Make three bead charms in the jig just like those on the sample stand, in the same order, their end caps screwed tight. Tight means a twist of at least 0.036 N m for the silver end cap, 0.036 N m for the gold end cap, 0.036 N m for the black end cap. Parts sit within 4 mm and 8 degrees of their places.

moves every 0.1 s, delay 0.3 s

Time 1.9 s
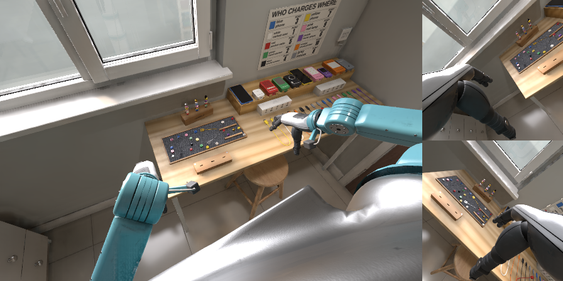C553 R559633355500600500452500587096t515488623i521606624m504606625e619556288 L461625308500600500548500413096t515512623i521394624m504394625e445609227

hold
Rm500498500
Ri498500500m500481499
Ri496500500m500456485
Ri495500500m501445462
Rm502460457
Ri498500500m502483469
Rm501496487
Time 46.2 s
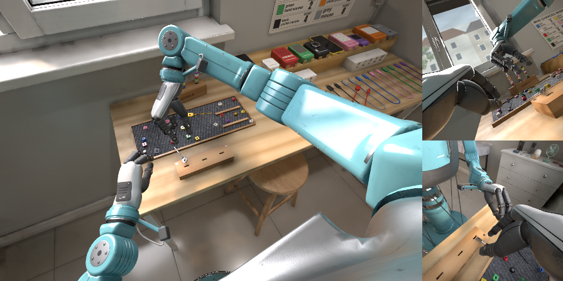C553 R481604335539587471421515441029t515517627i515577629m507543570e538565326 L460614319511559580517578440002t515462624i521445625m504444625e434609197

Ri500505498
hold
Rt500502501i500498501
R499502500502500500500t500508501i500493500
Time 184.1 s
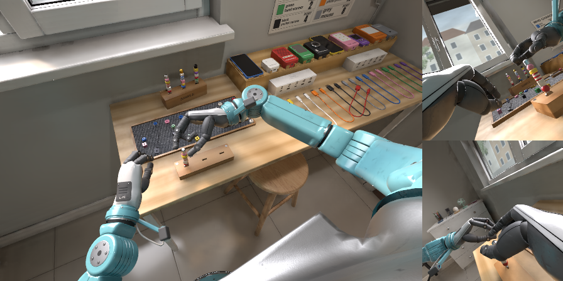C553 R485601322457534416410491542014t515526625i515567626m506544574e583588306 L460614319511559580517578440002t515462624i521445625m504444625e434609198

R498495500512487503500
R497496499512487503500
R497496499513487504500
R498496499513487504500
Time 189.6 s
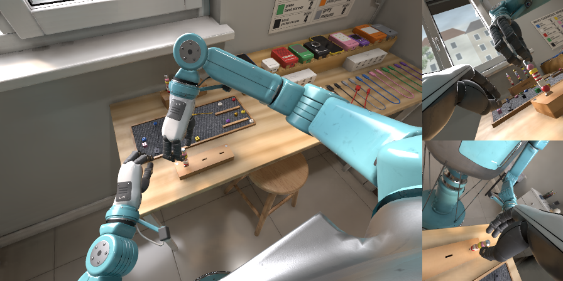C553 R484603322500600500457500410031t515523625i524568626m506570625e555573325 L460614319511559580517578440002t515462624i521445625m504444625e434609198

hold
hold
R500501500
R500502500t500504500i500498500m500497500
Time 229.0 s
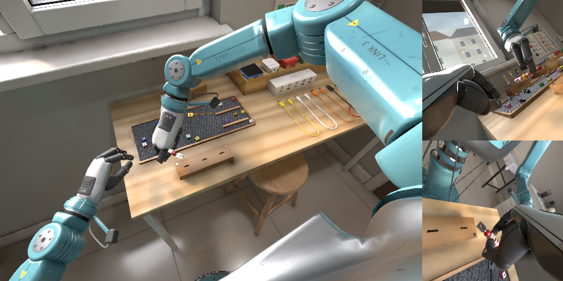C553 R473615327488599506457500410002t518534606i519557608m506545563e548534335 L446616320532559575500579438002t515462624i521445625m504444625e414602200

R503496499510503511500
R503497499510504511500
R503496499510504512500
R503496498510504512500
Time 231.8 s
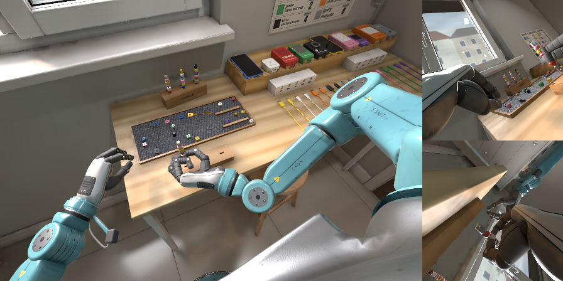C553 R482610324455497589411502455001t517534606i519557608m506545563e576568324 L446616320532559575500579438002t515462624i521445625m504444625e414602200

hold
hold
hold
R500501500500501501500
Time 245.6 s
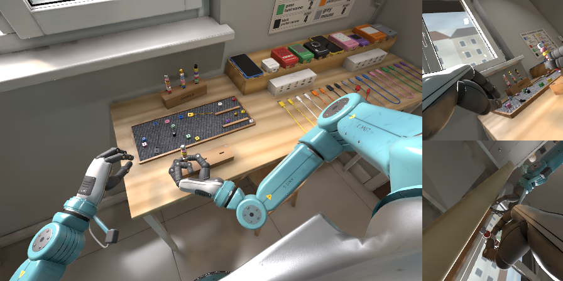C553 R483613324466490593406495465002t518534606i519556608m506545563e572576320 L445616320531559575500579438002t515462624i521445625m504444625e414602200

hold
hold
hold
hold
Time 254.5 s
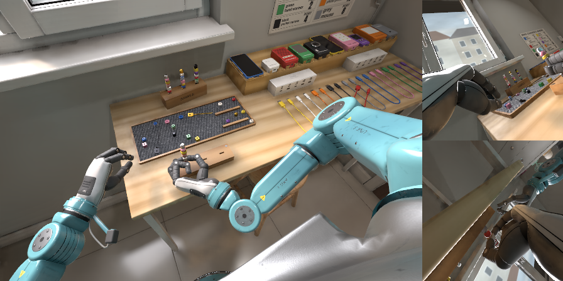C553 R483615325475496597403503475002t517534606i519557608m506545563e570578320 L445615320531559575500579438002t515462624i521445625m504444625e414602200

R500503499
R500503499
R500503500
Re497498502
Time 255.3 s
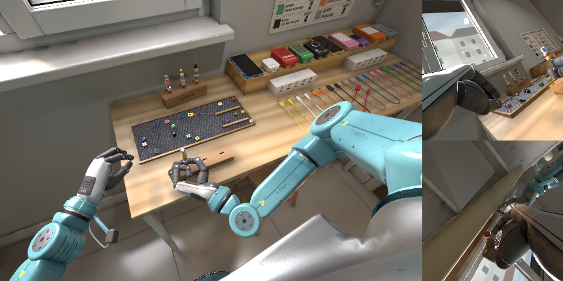C553 R483616324475492596403503475002t517534606i519557608m506545563e569580319 L446615320532559575500579438002t515462624i521445625m504444625e414602200

Rt499500500i500499500
Rt500499500i500501500
Rt500498500i500502500
Rt500497501i500502500
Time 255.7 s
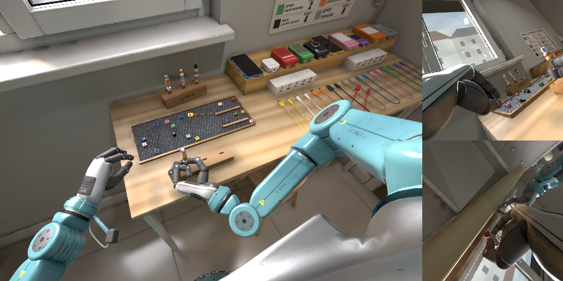C553 R483616324475492596403503475002t517534606i518557608m506545563e569580319 L445616320531559575500579438002t515462624i521445625m504444625e414602200

Rt500496501i500503500
Rt500496500i499505499m500499504
Rt500498499m500498507
Ri499503500m500498507
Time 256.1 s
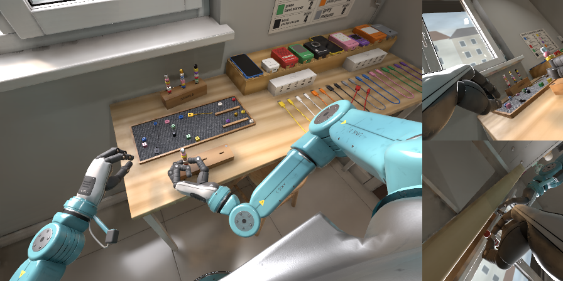C553 R483616324475492596403503475005t517532606i518559608m506545563e569580319 L446616320532559575500579438002t515462624i521445625m504444625e414602200

Rm500500506
Rm500501504
Rm500501503
hold
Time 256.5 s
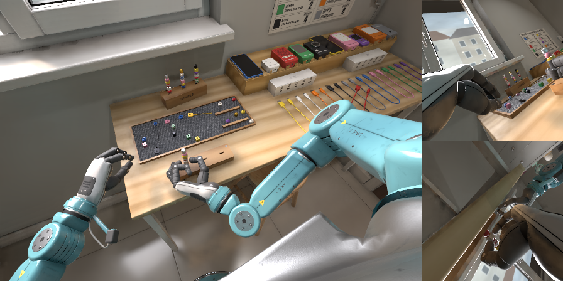C553 R483616324475492596403503475010t517529606i518564607m506543569e569580319 L446616320532559575500579438002t515462624i521445625m504444625e414602200

hold
R502500493m500500501
R504498486499501500500
R508494481496503502500
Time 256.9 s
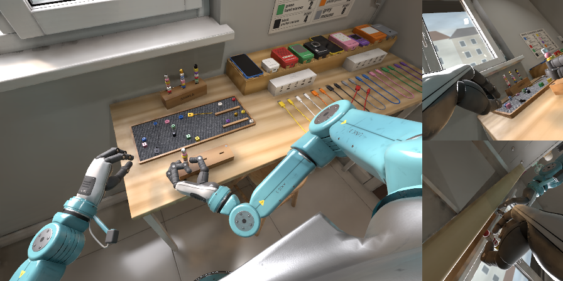C553 R483616324475492596403503475010t517529606i518565608m506543573e569580319 L445616320531559575500579438002t515462624i521445625m504444625e414602200

R511488482493505505500
R510484490491507507500
R508481500489509509500
R508480506488510509500e502499500
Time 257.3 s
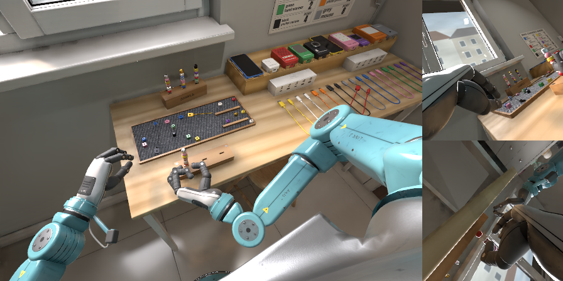C553 R485615319476494597403501476010t517529606i517565608m506543574e570581317 L445616320532559575500579438002t515462624i521445625m504444625e414602200

R509480509488511509500
R510481512489510509500
R511484513489510509500
R511487514488510509500
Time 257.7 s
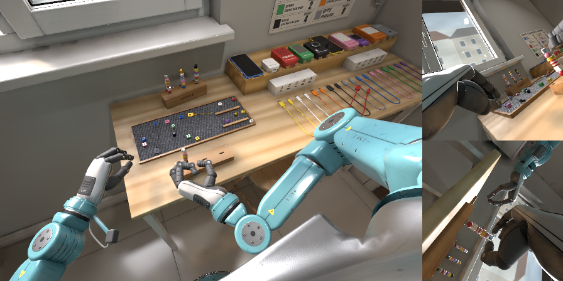C553 R490607318490509599401486491010t517529606i517565608m506543574e572582316 L446616320532559575500579438002t515462624i521445625m504444625e414602200

R510489514488510509500
R508492515488510509500
R507495515488510509500e502495503
R506498517488510509500
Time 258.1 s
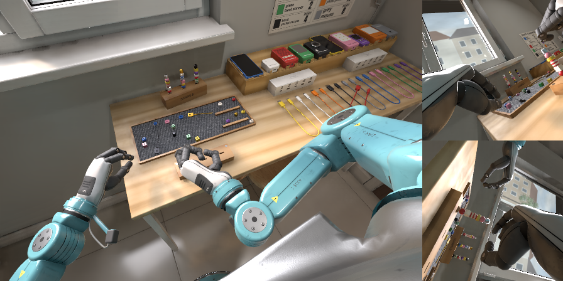C553 R494602323500524597403475507010t517529606i517565608m506543574e575581317 L446615320532559575500579438002t515462624i521445625m504444625e414602200

R505498518488510509500
R504499520488510509500t500501500
R504499521488510509500
R502498523488510509500t500502500i500497499m500500499
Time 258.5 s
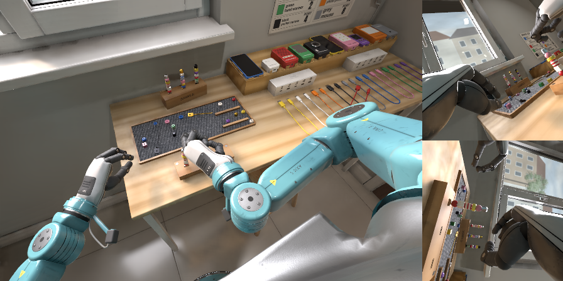C553 R498600330511543589411464528010t517529606i517565608m506543574e576579318 L445615320531559575500579438002t515462624i521445625m504444625e414602200

R501498524488510509500i500499500m499500500
R501497525488510508500i500498499
R501498525488510508500i500500501m500500501
R500498525488510509500i500498500m501500500e500491505
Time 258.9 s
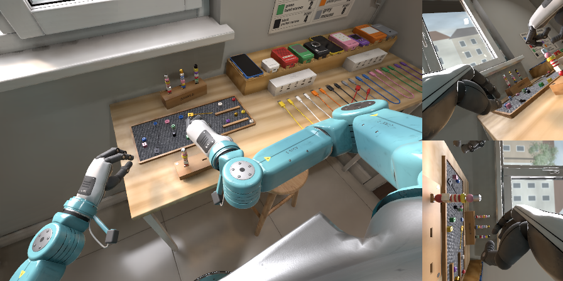C553 R499600339516560578421460547008t517530606i518563607m506543574e578577318 L446615320531559575500579438002t515462624i521445625m504444625e414602200

R500499525488510509500i500499500
R500498524488510509500
R500499524488509509500
R499499524488509509500t501501500m499500500
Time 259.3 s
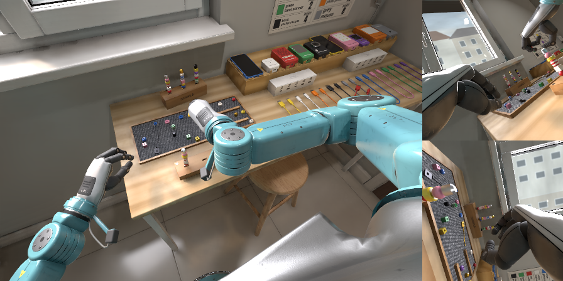C553 R500600347519573566433461563007t517531606i518563608m506543574e578574320 L445616320531559575500579438002t515462624i521445625m504444625e414602200

R499501524488510509500t501500500
R498504524488510509500t500502499i500498499
R497508525489510509500t500501500i500499500
R497510525489510509500t500502500i500498500e494499503
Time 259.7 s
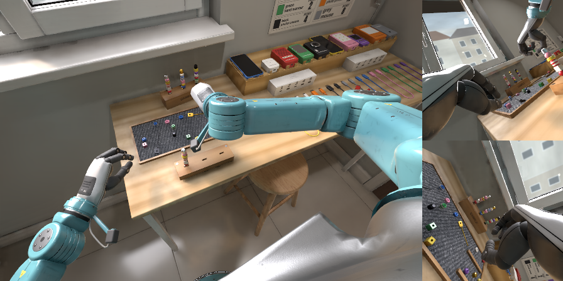C553 R499601358516587547449467580006t518531606i518562608m506543574e578572322 L445616321531559575500579438002t515462624i521445625m504444625e414602201

R496512525488510509500t500501501i500500501
R497515524488510509500t500501500i500498500
R498519522489509509500i500499500
R498522518490508508500i500500499
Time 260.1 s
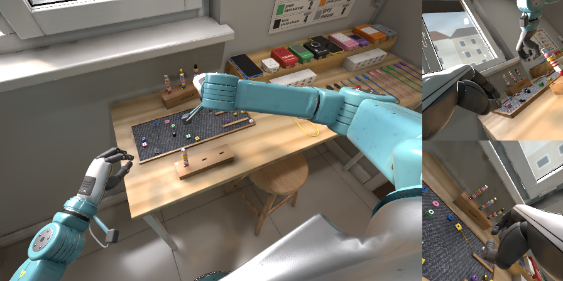C553 R498604368510595529466476591004t518533606i518561608m506543574e575572323 L445616321531559575500579438002t515462624i521445625m504444625e414602200

R497524513492507507500i500501500
R498520508495504504500
R500514504498502502500
R500507502499501501500
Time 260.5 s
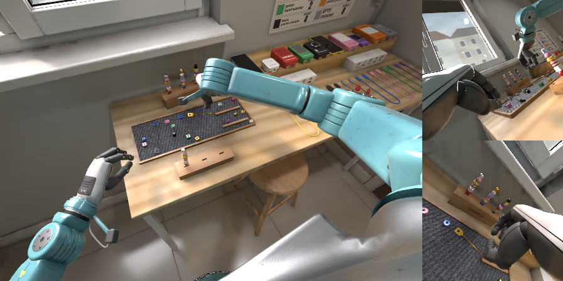C553 R496613376501599512480488597003t518534606i518561607m506543574e571573323 L445616320531559575500579438002t515462624i521445625m504444625e414602200

hold
R500500500
hold
hold
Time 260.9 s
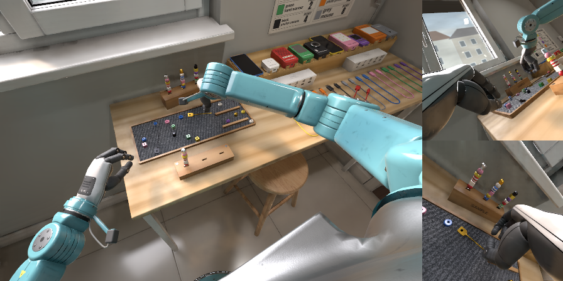C553 R496618377498600508484491598004t518534606i518561608m506543574e570575322 L445616320531559575500579438002t515462624i521445625m504444625e414602201

R500503500
R500506499
R500511499
R500514500
R500515500
R500515500e500503499
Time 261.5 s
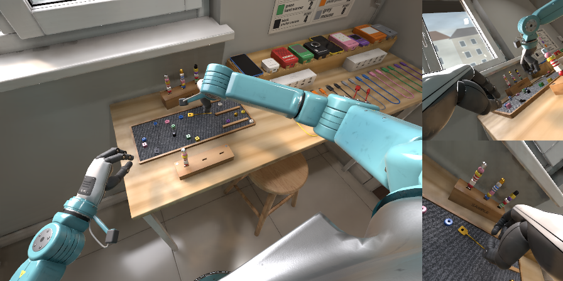C553 R496619377498600509484491598004t518534606i518561608m506543574e570576322 L445616321531559575500579438002t515462624i521445625m504444625e414602201

R500512500
R500508501
R500504500
R500502500
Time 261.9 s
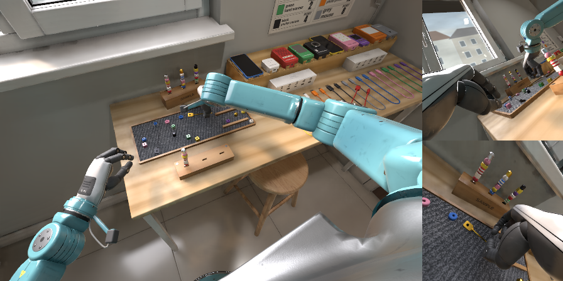C553 R496625377498600508484491598004t518534606i518561608m506543574e569578321 L446616320531559575500579438002t515462624i521445625m504444625e414602201

hold
hold
hold
R500502500
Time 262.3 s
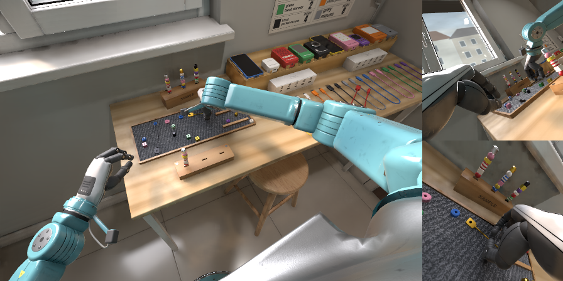C553 R496627377498600509484491598004t518534606i518561608m506543574e569578320 L446615320532559575500579438002t515462624i521445625m504444625e413602200

R499504501
R499505501
R500504500
R500503500
Rt500499501
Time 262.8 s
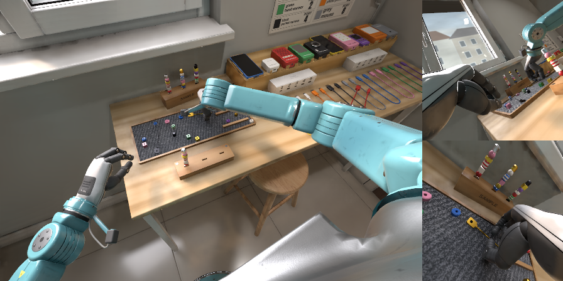C553 R496628377498600509484491598004t518534606i518561608m506543574e569578320 L446615320531559575500579438002t515462624i521445625m504444625e414602200

hold
Rt500502501i500497500
Rt500504501i500495500
hold
Ri501495500
Rt500501500i501495500
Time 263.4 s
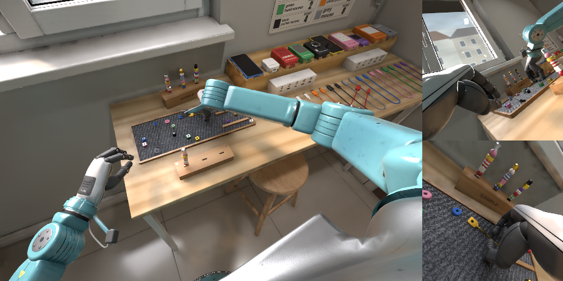C553 R496629377498600509484491598004t518533606i518561608m506543574e568578320 L446615320531559575500579438002t515462624i521445625m504444625e414602201

Rt500501500i501495500
Rt500502500i500496499
Rt500503501
Rt500499500i500499500
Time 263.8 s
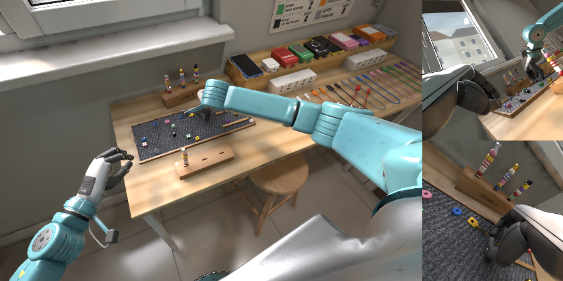C553 R496629377498600509484491598000t518537606i519556608m506543574e568578320 L446615320532559575500579438002t515462624i521445625m504444625e414602201

Rt500501499i500498499m500501499
Rt501502498i501496498m500500497
hold
Rm500500497
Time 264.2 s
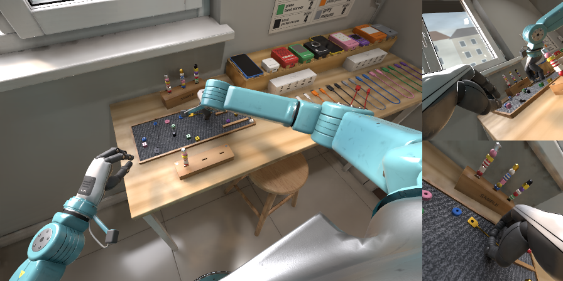C553 R496629377498600509484491598000t517539606i519552608m506543574e568579320 L446615320532559575500579438002t515462624i521445625m504444625e414602201

Rm500500497
R500500500m500500497
R500498500
R500495500m500500497
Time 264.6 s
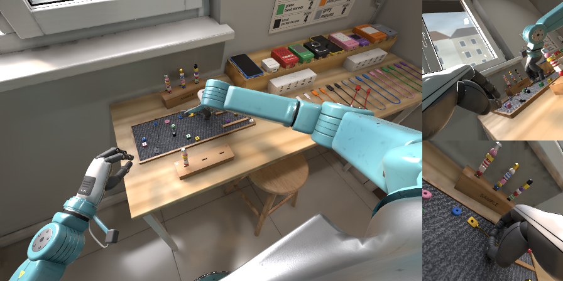C553 R496629377498600509484491598000t518539606i520552608m506543570e568578320 L446615320531559575500579438002t515462624i521445625m504444625e414602200

R500492501
R500490501
R500490501t500503499m500501498
R501491501
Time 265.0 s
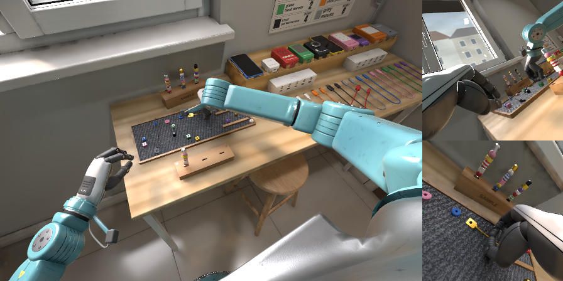C553 R496628377498600508484491598000t518538606i520551608m506543567e569578320 L446615320532559575500579438002t515462624i521445625m504444625e414602200

R501492500
R501492500
R500492500
R499495500
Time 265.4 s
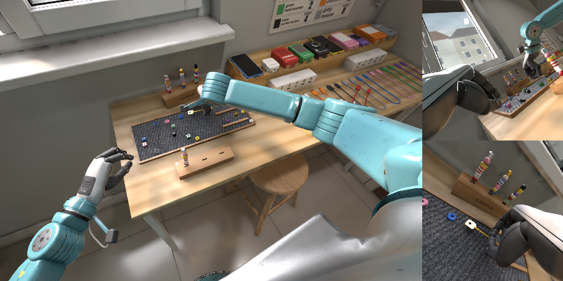C553 R496624378498600509484491598000t518539606i520551608m506544564e569577321 L446615320531559575500579438002t515462624i521445625m504444625e414602200

R499498500
hold
hold
R501499499501499499500
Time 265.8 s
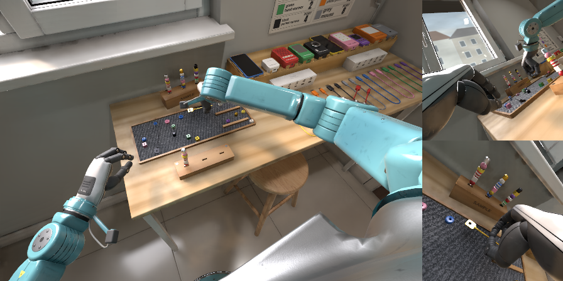C553 R496621378498600509484491598000t518539606i520551608m506544564e569576321 L446615320531559575500579438002t515462624i521445625m504444625e414602200

R501497497503497499500
R502496495504494498500
R502496494505492497500
R502495492506490496500
R502494490508489496500
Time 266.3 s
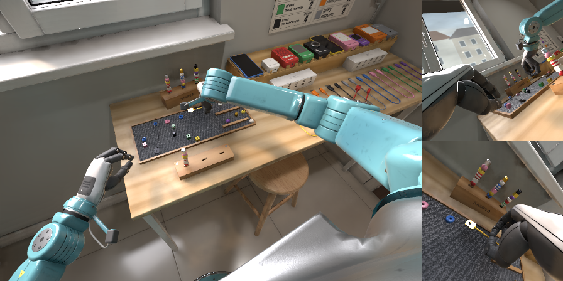C553 R496620377499599511481489597000t518539606i520551608m506544564e570576321 L446615320532559575500579438002t515462624i521445625m504444625e414602200

R502493489508489496500
R502492489508488495500e513493499
R501491489508488495500
R500492489508488496500
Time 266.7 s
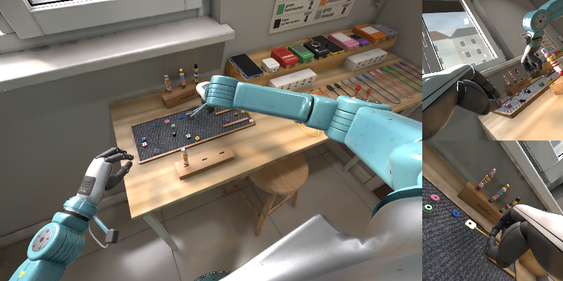C553 R497618374502598521466481592000t518539606i520551608m506544564e575575320 L446615320532559575500579438002t515462624i521445625m504444625e414602200

R501494489508488496500
R501494489508488495500
R500494489508488495500
R500494488508488495500
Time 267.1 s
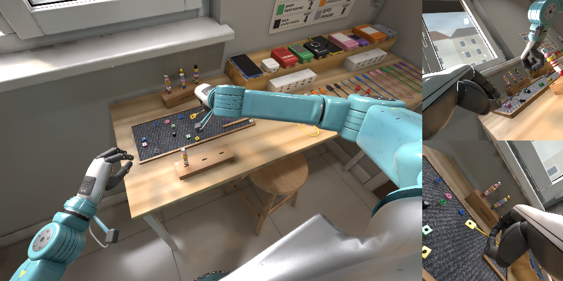C553 R498615370504594533449473582000t518539606i520551608m506544564e580573320 L445616321532559575500579438002t515462624i521445625m504444625e414602201

R500494488508488496500
R501494488508488496500
R501495488507488495500
R501495489508489495500
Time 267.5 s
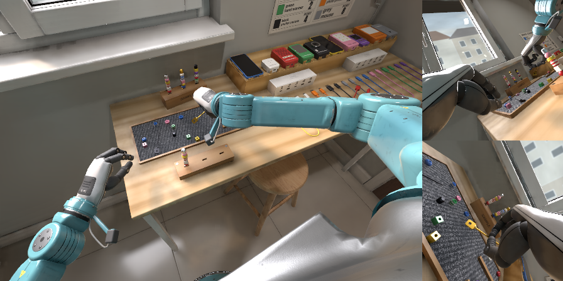C553 R498612365504589545434468568000t518539606i520551608m506544564e585571319 L445616320532559575500579438002t515462624i521445625m504444625e414602200

R501495489508489496500
R501497488508488496500
R501497486508488495500
R500498485508488495500
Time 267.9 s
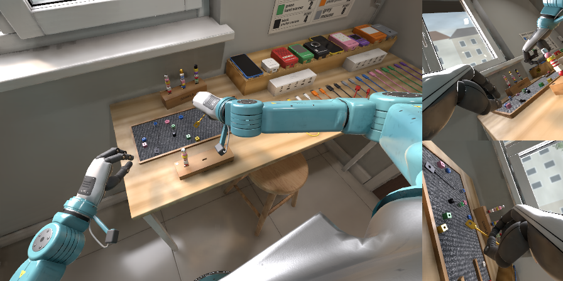C553 R498609361501583556422466552000t518539606i520551608m506544564e589569318 L445616320532559575500579438002t515462624i521445625m504444625e414602200

R500498485508488495500e509492499
R500498486508488496500
R500498485508488496500
R500499484508488495500
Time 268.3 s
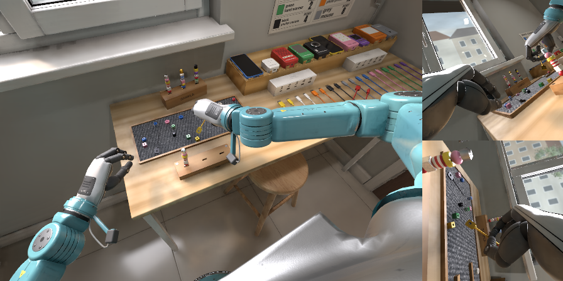C553 R498608355496576565412467534000t518539606i520551608m506544564e594568316 L445616320532559575500579438002t515462624i521445625m504444625e414602200

R500500484508488495500
R500500484508488496500
R500500484508488496500
R499501484508488495500
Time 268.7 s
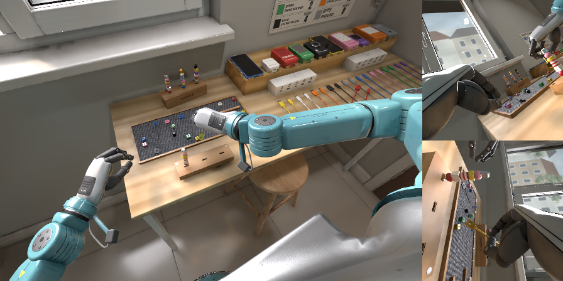C553 R498607349489568572406470514000t518539606i520551608m506544564e597565315 L446615320532559575500579438002t515462624i521445625m504444625e414602200

R499501484508488495500
R500501485508489495500
R500501484508488496500
R500501483507488496500
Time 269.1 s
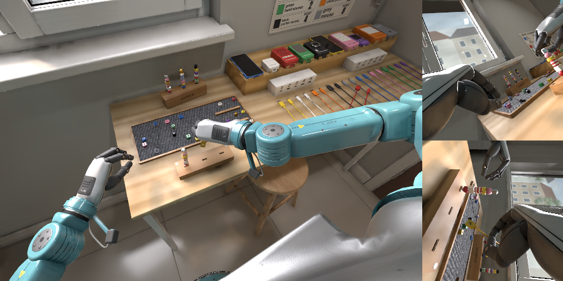C553 R497607343480561577403476494000t518539606i520551608m506544564e600563313 L445615320532559575500579438002t515462624i521445625m504444625e414602200

R501501484507490496500
R501502486506491496500
R501502490504493497500
R500501494503496498500
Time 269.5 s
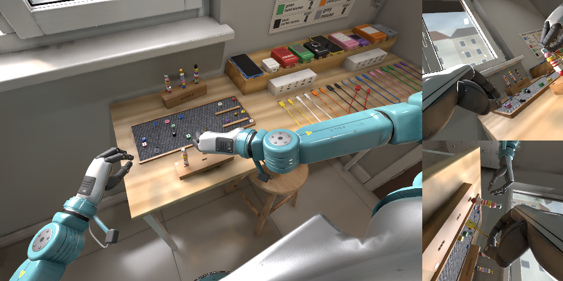C553 R497607336471553579404484476000t518539606i520551608m506544564e603562312 L446615320532559575500579438002t515462624i521445625m504444625e414602200

R499502498
R498503500500499500500
R498504501
R498504501
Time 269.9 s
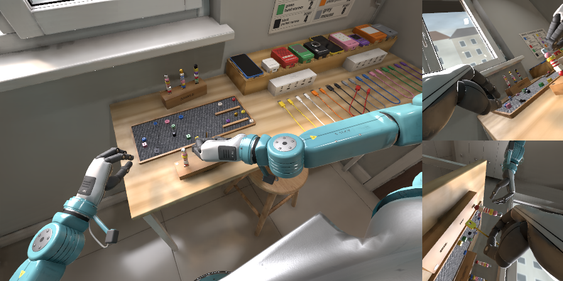C553 R497607332466550580406489467000t518539606i520551608m506544564e604561311 L446615320532559575500579438002t515462624i521445625m504444625e414602200

hold
hold
hold
R499500501
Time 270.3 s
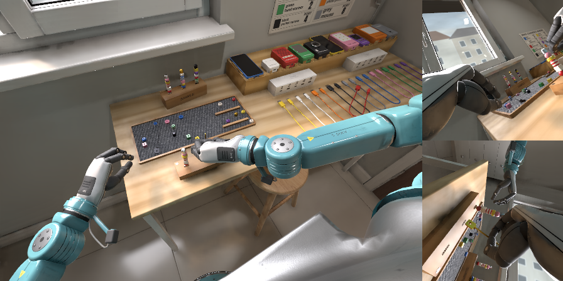C553 R496609333466550580406489467000t518539606i520551608m506544564e603562311 L446615320532559575500579438002t515462624i521445625m504444625e414602200

R499501502
R499502503
R499502503
R499502502
R499501501
hold
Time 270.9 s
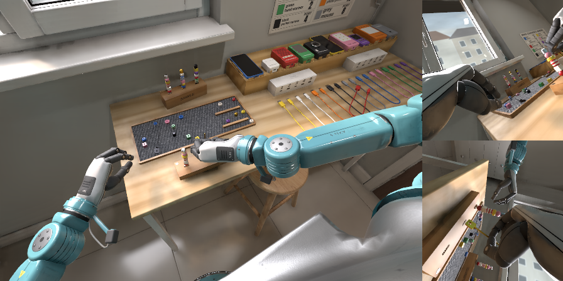C553 R496609333466550579406489467000t518539606i520551608m506544564e603563311 L446615320531559575500579438002t515462624i521445625m504444625e414602200

hold
R500501501
R499502501
R499503501
R499502502
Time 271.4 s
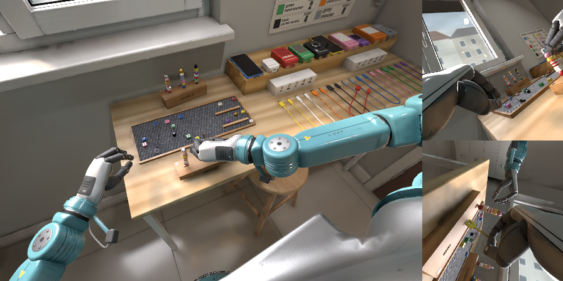C553 R495610334466550579406489467000t518539606i520551608m506544564e603563311 L446615320531559575500579438002t515462624i521445625m504444625e414602200

R500502502
hold
R500501500
hold
